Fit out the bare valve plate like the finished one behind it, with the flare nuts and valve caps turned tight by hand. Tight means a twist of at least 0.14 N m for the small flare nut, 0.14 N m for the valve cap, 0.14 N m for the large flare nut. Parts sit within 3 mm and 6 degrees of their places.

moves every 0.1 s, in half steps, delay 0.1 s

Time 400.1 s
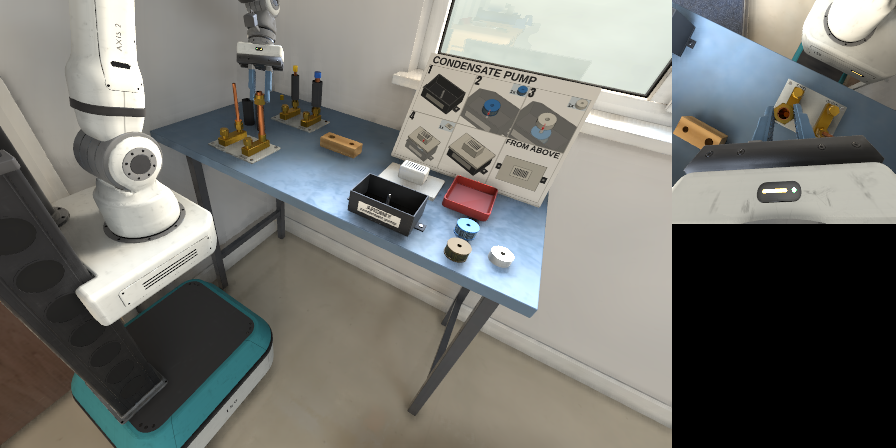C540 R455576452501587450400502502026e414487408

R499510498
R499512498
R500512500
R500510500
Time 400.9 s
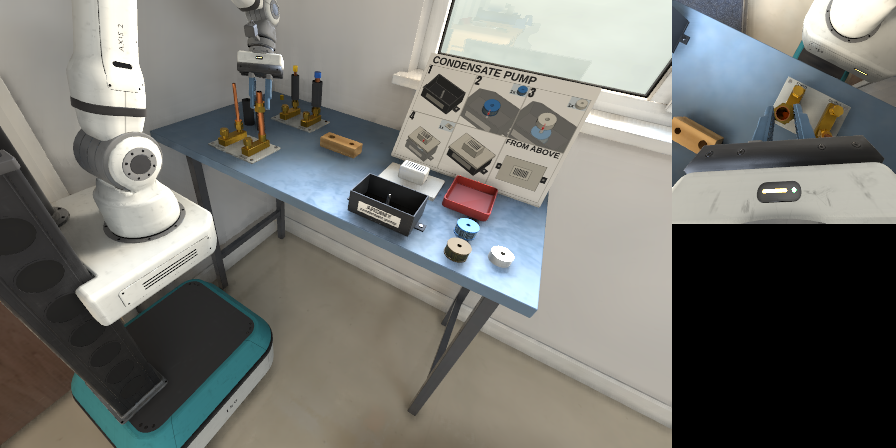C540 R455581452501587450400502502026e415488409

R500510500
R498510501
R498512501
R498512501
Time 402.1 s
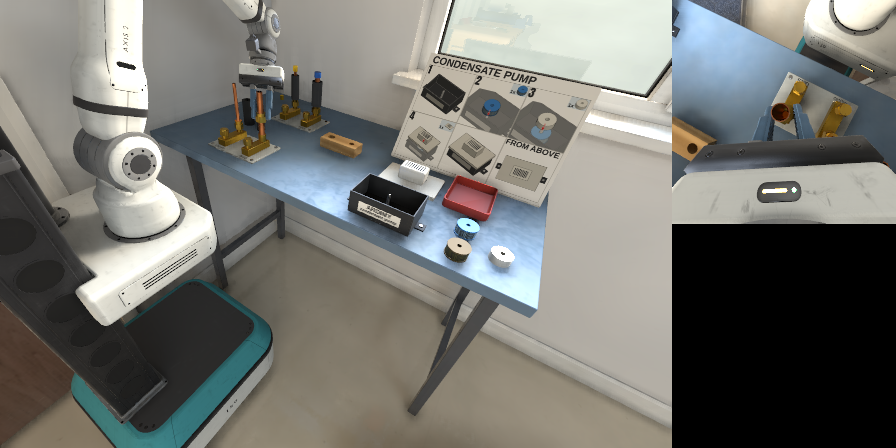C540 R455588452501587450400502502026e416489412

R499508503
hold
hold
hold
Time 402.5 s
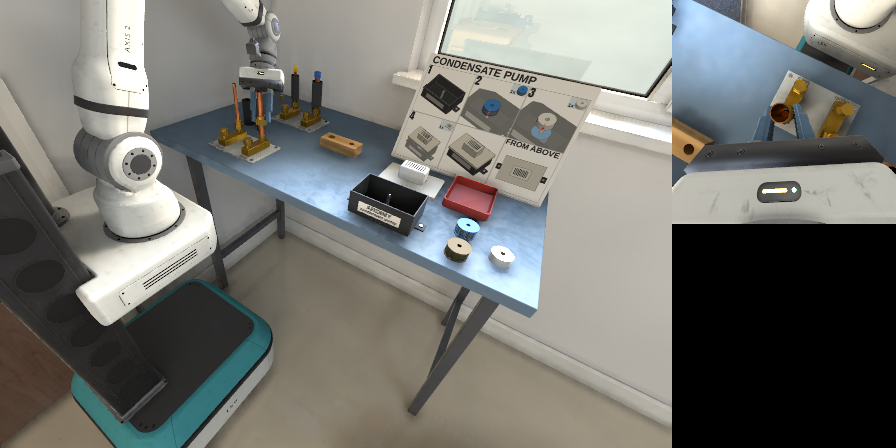C540 R455590452501587450400502502026e416489413

R500500500
R500504500
R500508500
R500508500
R500508500
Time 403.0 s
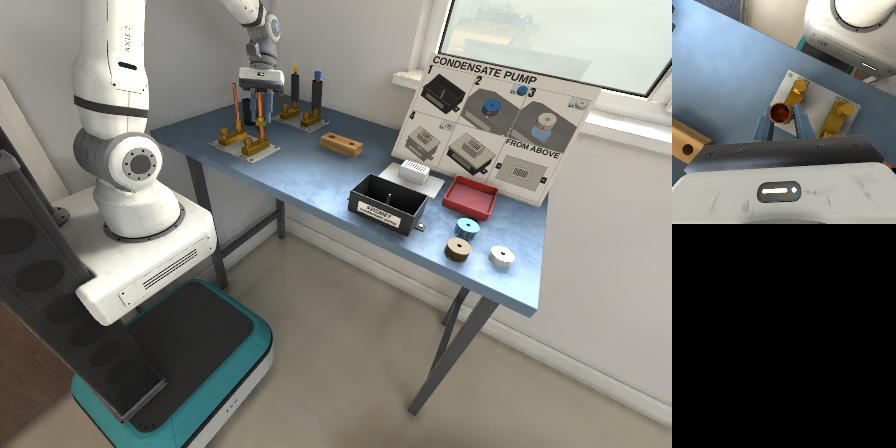C540 R455591453501587450400502502026e417489414

R500506500
R500508500
R498508501
R500508500
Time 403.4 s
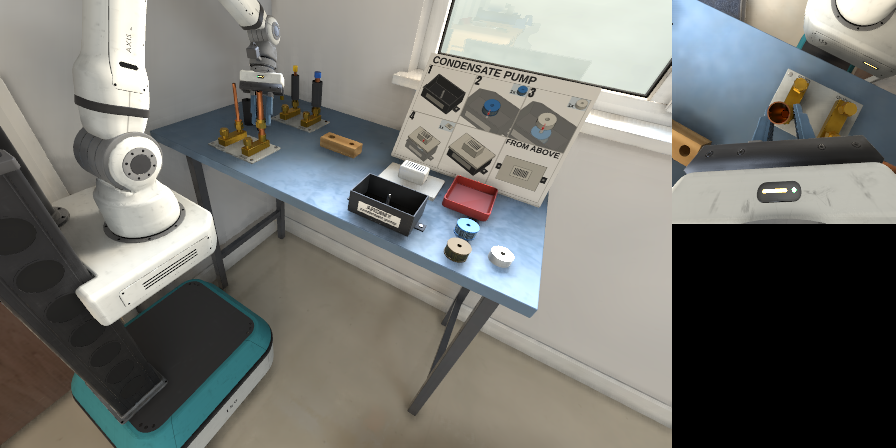C540 R455592453501587450400502502026e417490414

R502508499
R501508497
R500508500
R498508501
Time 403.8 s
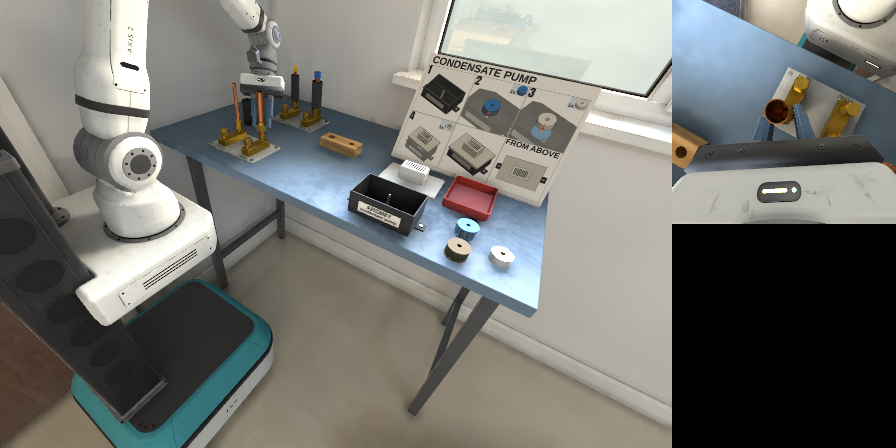C540 R455594452501587450400502502026e418490415

R499508503
R498506501
R498506501
hold
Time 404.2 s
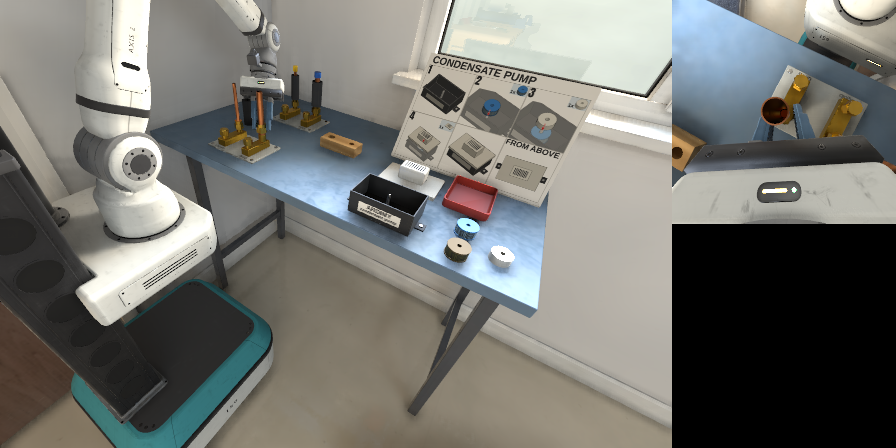C540 R454596453501587450400502502026e418490416

R500502500
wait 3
R500500500
hold
R500502500
hold
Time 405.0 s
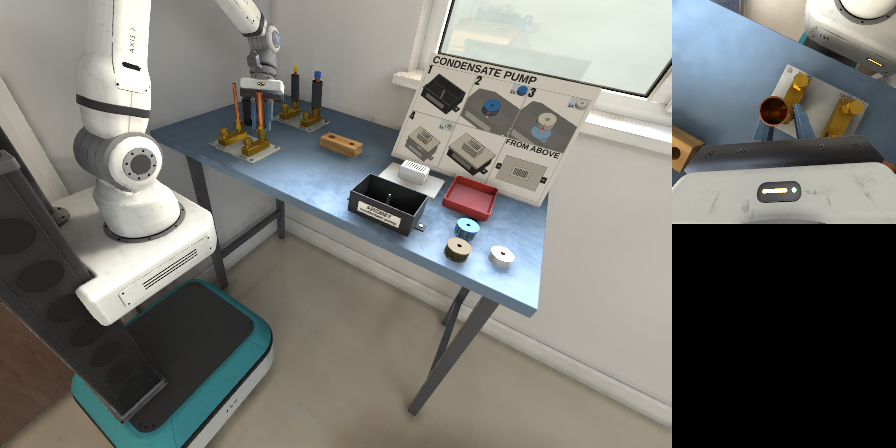C540 R454597453501587450400502502026e418490416

R500502500
R500502500
hold
R502502499
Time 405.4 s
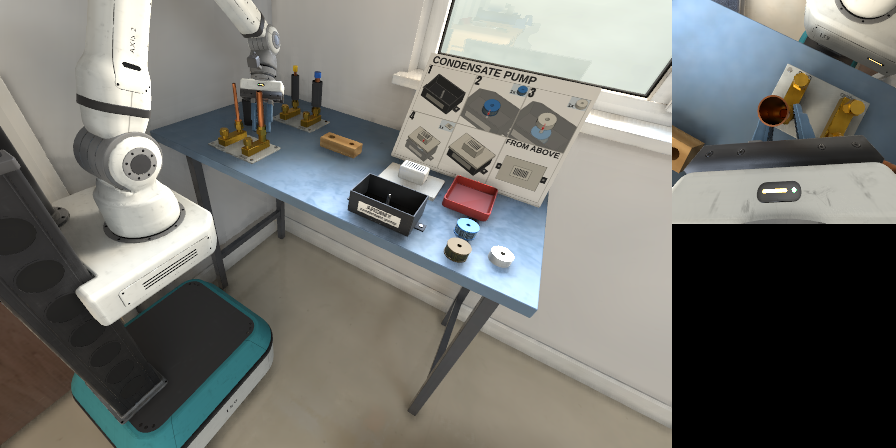C540 R454597453501587450400502502026e418491417

R501502497
R501504497
R499502498
hold
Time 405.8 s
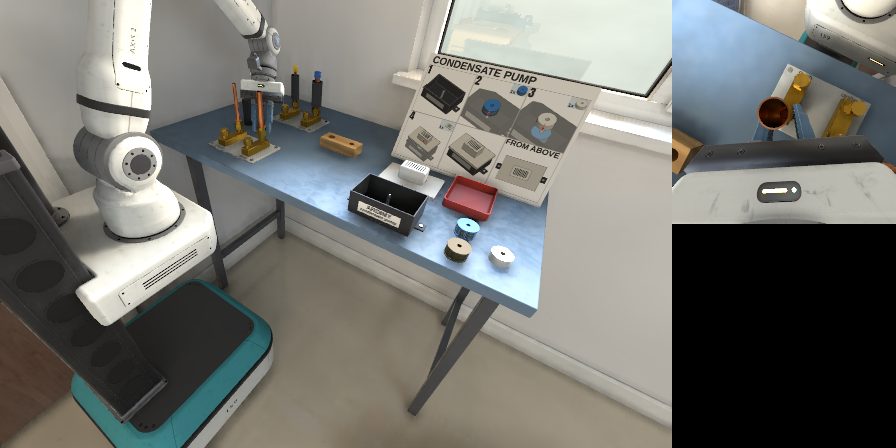C540 R455598453501587450400502502026e419491417

R501502497
hold
R502502499
R500498500
hold
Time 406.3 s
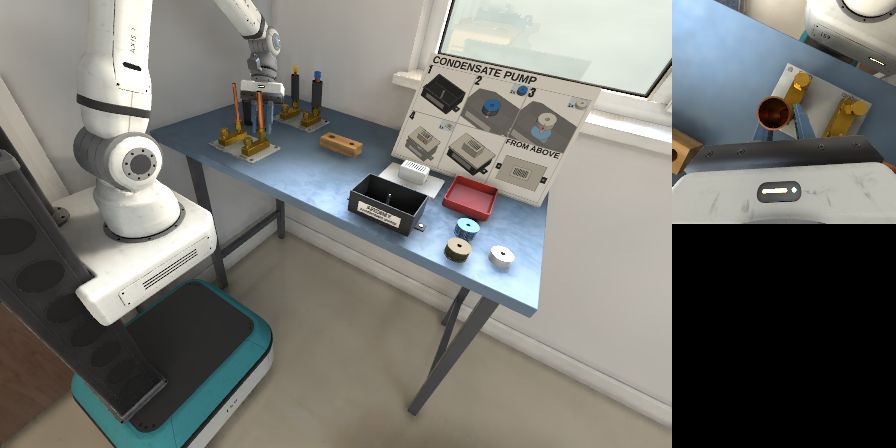C540 R455598453501587450400502502026e419491417

hold
hold
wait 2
R499500498500508500500
R499502498500524500500
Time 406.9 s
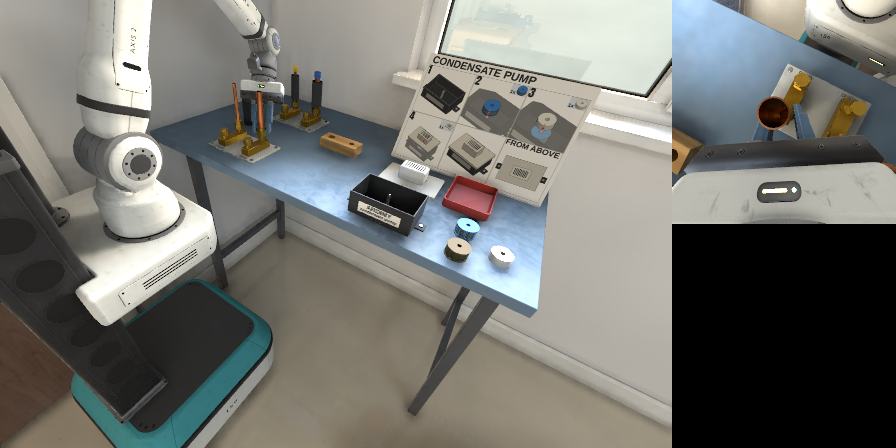C540 R454598453500587450400502504026e419491417

R499502498501536502500
R499502498501540502500
R499502498500540500500
R499502498497540499500
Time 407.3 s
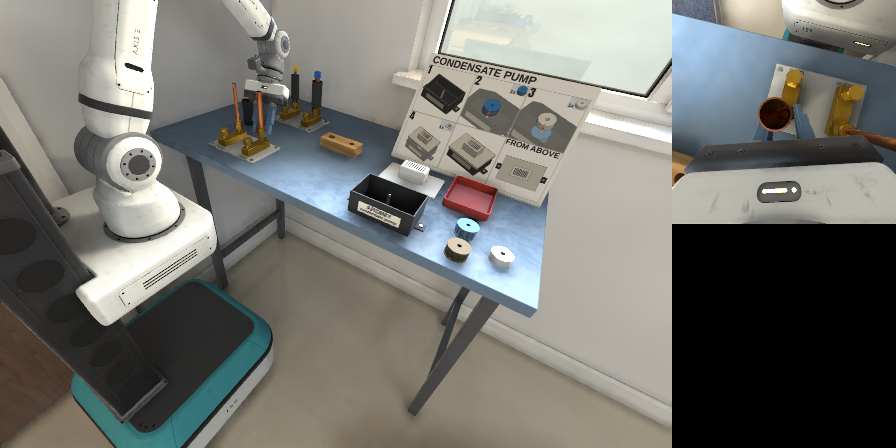C540 R454598453487587453405502530027e422492418

R499502498498540501500
R499502498500540500500
R499502498500540500500
R499502498499540498500
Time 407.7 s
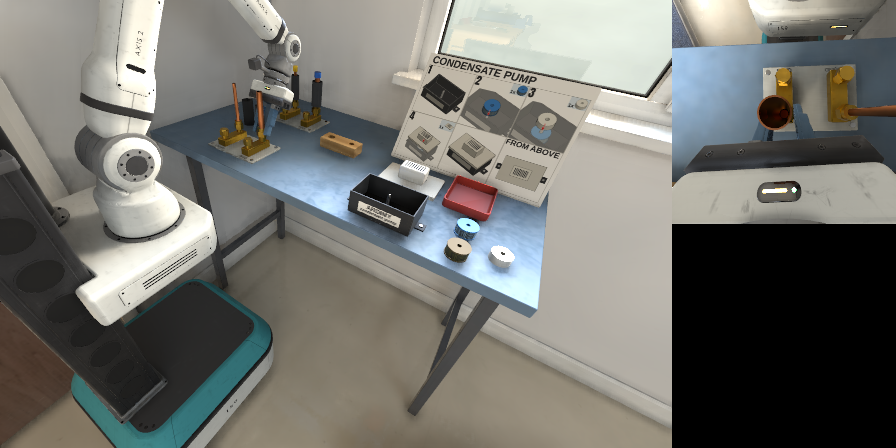C540 R454598453473587458417501556026e425492417

R499502498499540498500
R501502497500540500500
R501502497500540500500
R501502497499540498500
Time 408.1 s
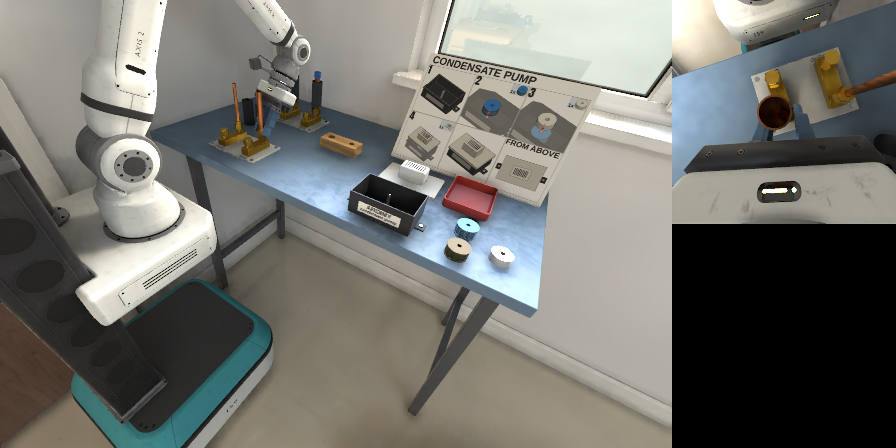C540 R454598453463587468436501577026e427492415

R502502499497540499500
R501502497498540501500
R501502497500540500500
R501502497499540498500
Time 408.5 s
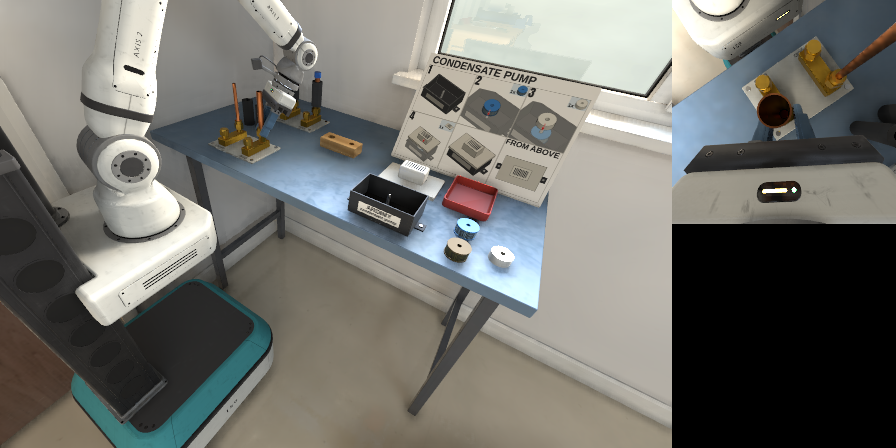C540 R454598454454587480461501592026e429492412

R501502497499538498500
R501502497497538499500
R501502497497540499500
R501502497499540498500
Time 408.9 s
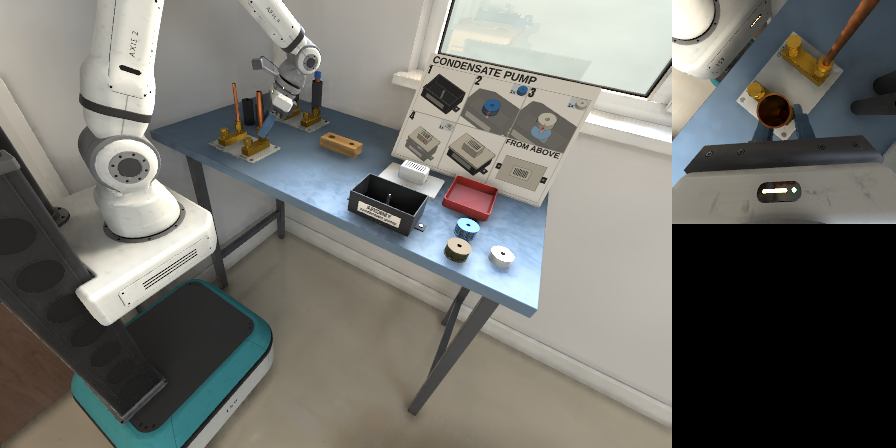C540 R454598454450587493488501599026e428491409

R501502497499540498500
R503502496497540499500
R503502496497540499500
R503502496497538499500
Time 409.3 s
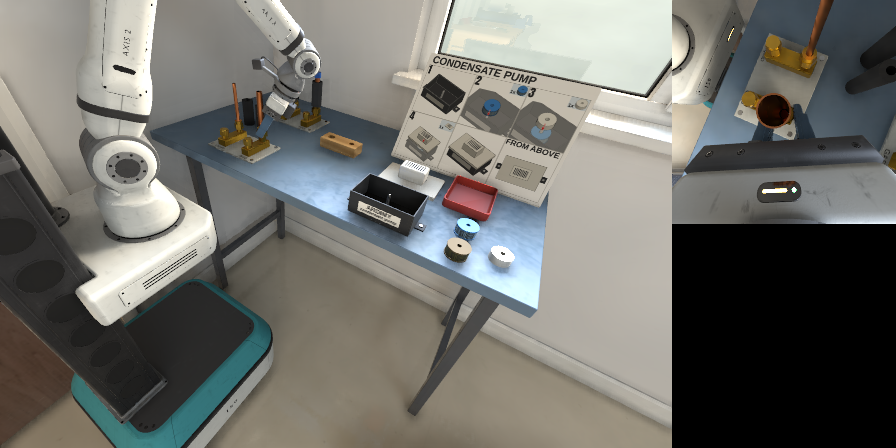C540 R455598454450587507517502599026e427489404

R503502496499538498500
R503502496497540499500
R503502496497540499500
R503502496497540499500
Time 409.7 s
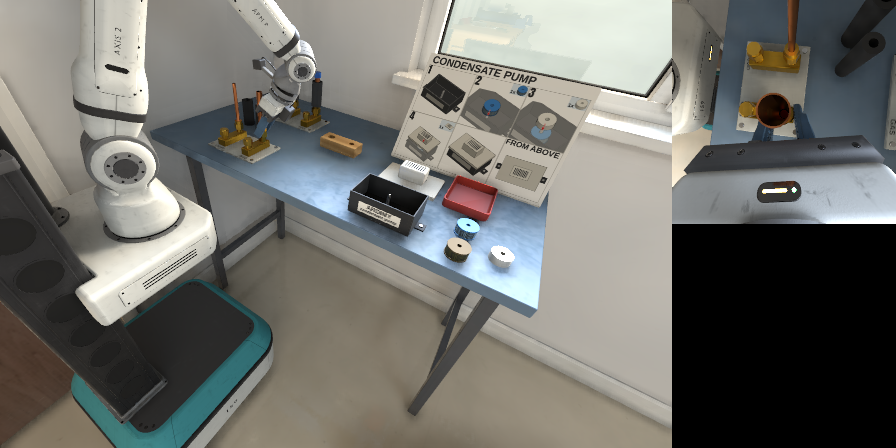C540 R455598454454586521544502590026e423487400

R503502496499540498500
R503502496497540499500
R503502496497540499500
R503502496497540499500
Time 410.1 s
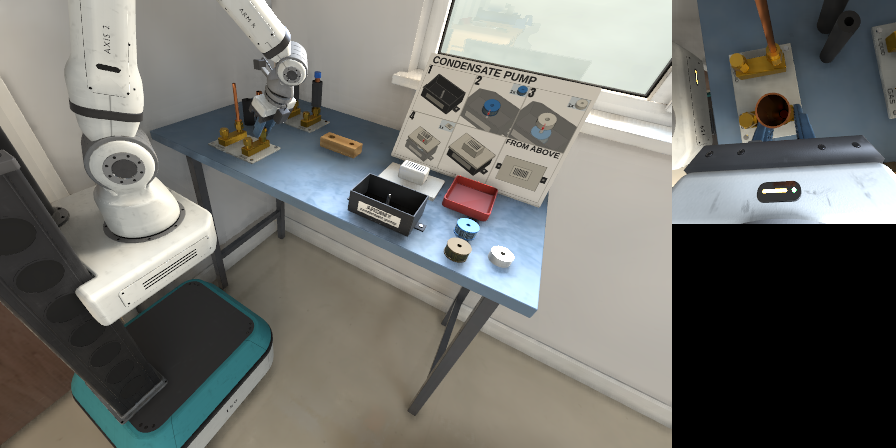C540 R455599454463587534570502571026e419486396

R503502496497540499500
R503502496497538499500
R502502495497540499500
R502502495498540501500
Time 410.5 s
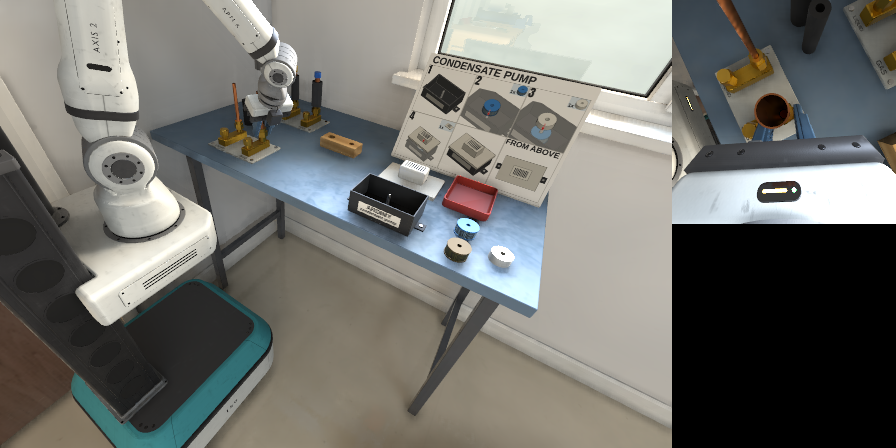C540 R455599454474587543587502549026e413484392

R502502495498540501500
R502502495497540499500
R502502495497540499500
R502502495497540499500
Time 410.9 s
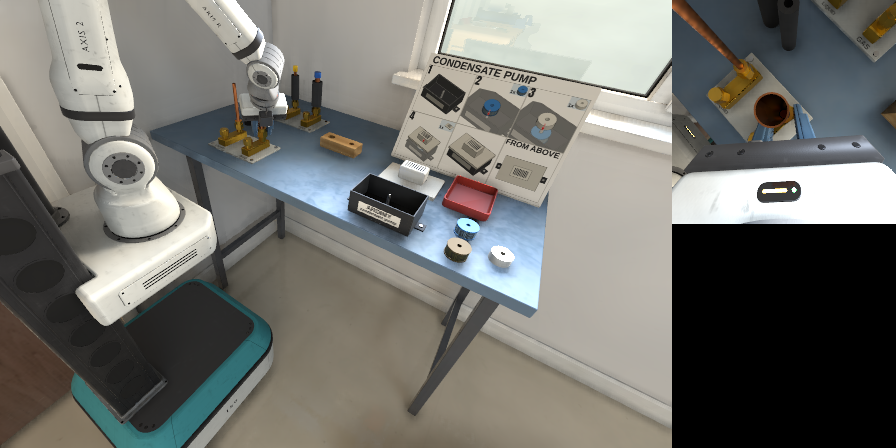C540 R456599454487586549597502522026e407484389

R502502495498540501500
R502502495498540501500
R500502496497530499500
R500502496497516499500
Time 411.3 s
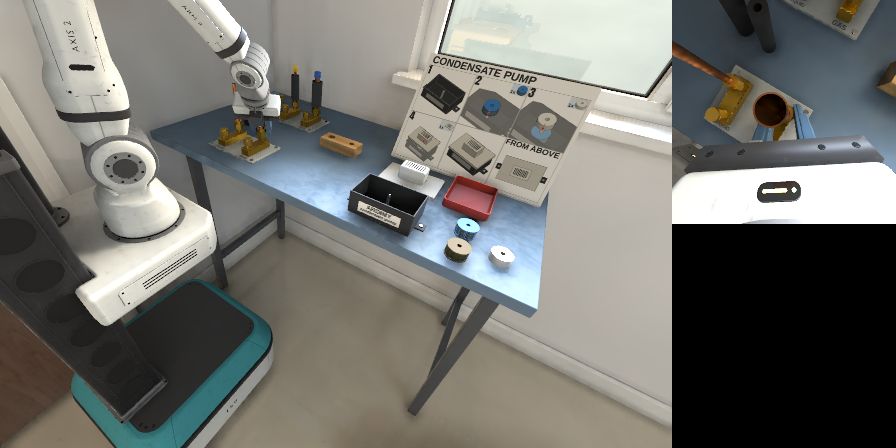C540 R456599454498586550600502500026e402483385

hold
hold
R500500500500500500500
hold
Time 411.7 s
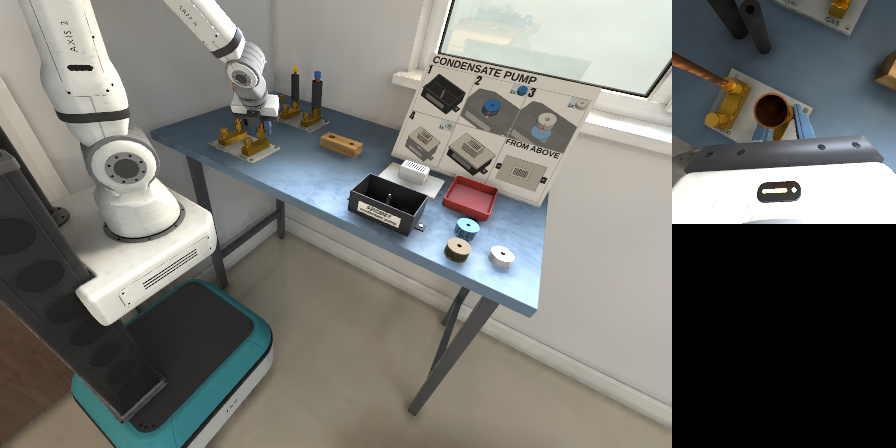C540 R456599454500586550600502497026e401483385

hold
hold
R500500500500500500513
hold
hold
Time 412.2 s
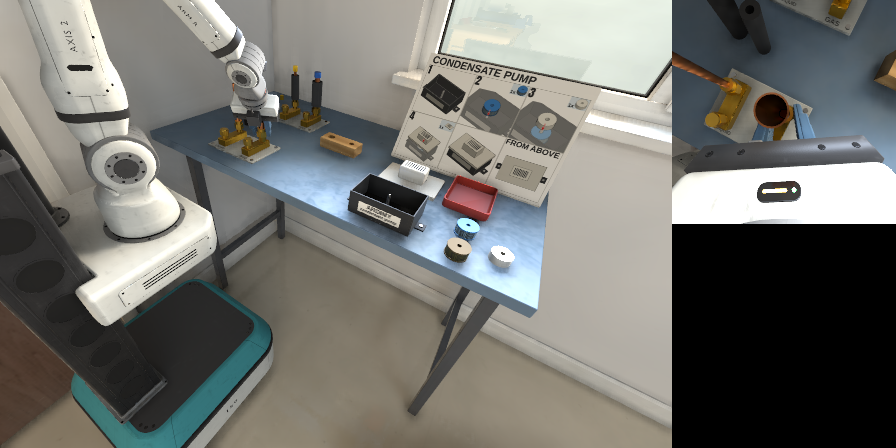C540 R456599454500586550600502497032e401483385

hold
hold
hold
R498500497498484501500
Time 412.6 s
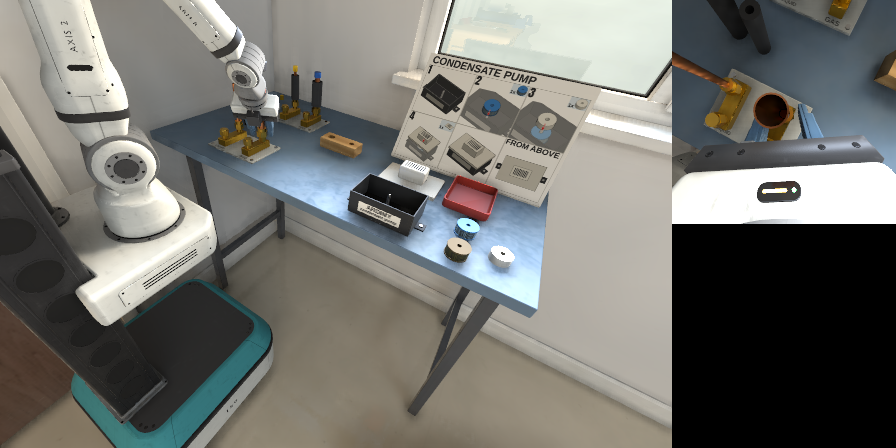C540 R456599454500586550600502497039e401483385

R498502497498468501500
R501502497500460500500
R500500500500458500500
R500500500500460500500
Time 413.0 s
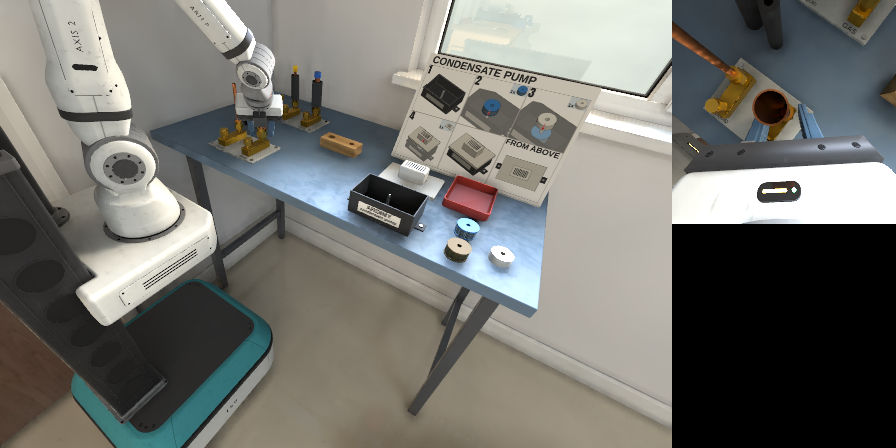C540 R456599454487587548597502523039e406484388

R500502500500460500500
R500502500500460500500
R497500499500460500500
R500500500500460500500
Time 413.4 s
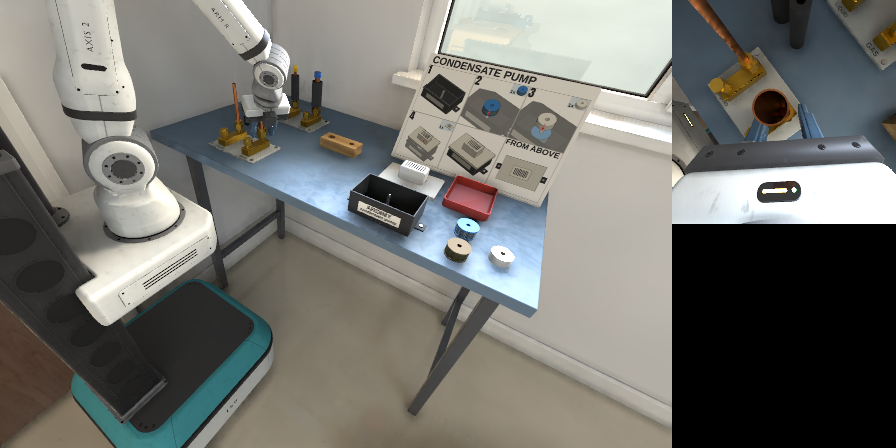C540 R456599454474587542587502549039e413484392

R500500500500460500500
R500500500500460500500
R498498497500462500500
R498498497500462500500
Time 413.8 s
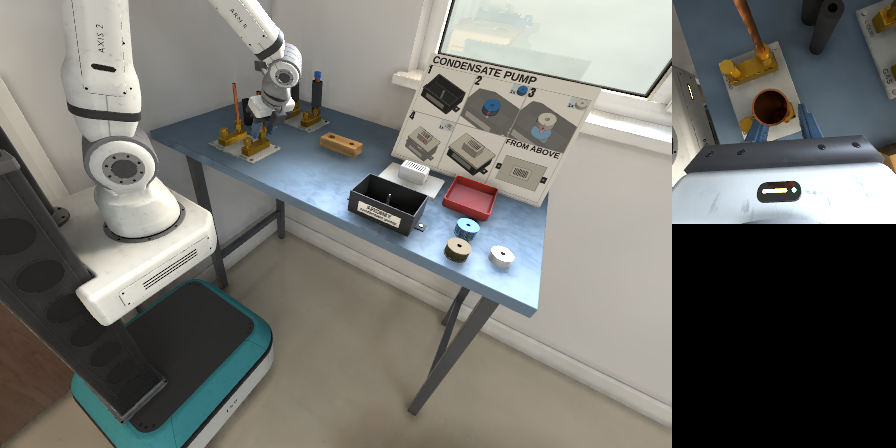C540 R455599454462587532567502574039e418486396

R499500498500460500500
R498500501500460500500
R500498500500460500500
R499498498500460500500
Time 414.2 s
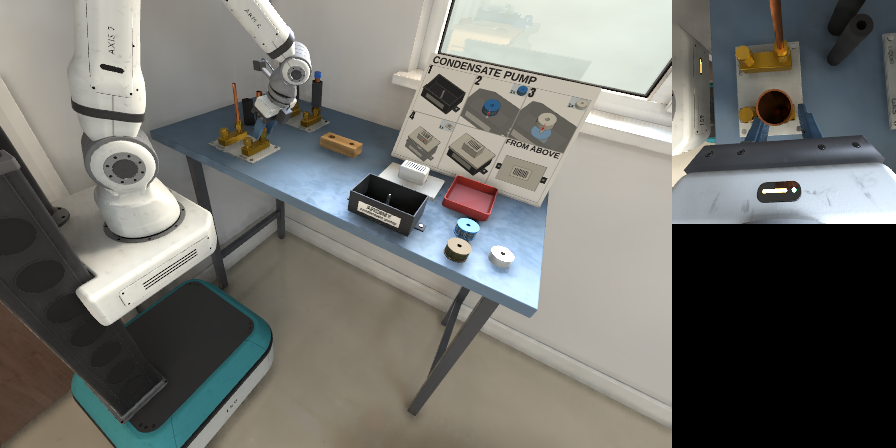C540 R455599454456587522547502588039e423487400

R499500498498460501500
R499500498498460501500
R499500498500460500500
R499500498500460500500
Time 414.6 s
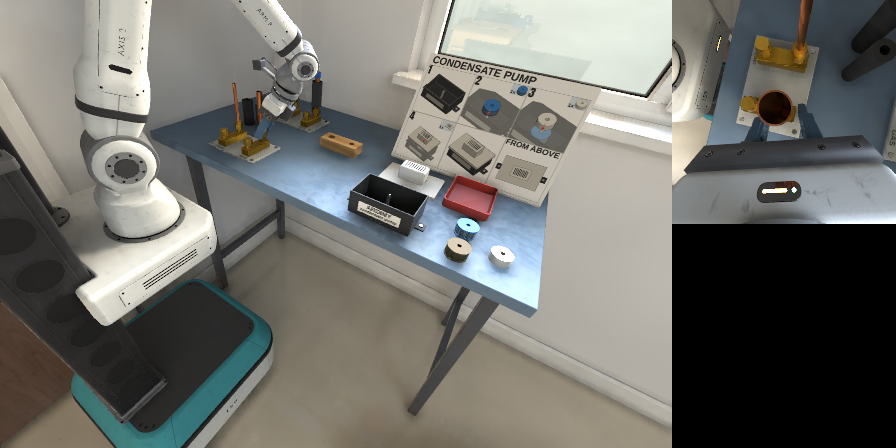C540 R455599454451587508520502598039e426489404

R499500498500462500500
R500500500500462500500
R499500498500460500500
R499500498500460500500
